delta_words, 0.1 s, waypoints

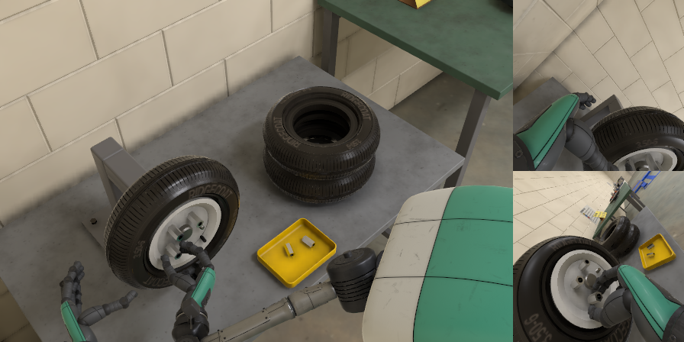R -200 951 643, -66 0 75, 74 15 65, 29, tips 15 25 124, 24 69 126, 6 69 125, -10 40 66, -21 39 59. L -329 934 576, 48 1 88, 88 -1 -48, 96, tips 15 21 118, 21 -115 119, 4 -115 120, -13 -116 117, -28 -113 96. Base. Camera 1208, -3 74 67, 100 4 0

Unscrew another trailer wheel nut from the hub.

R right 1 away 1 tipnear 12 tipleft 14 open 1t500500500i500499499m500501500r500500500l500500500 L right 0 tipleft 1t500499500i500500500m500501500r500500500l500501500 B500500500
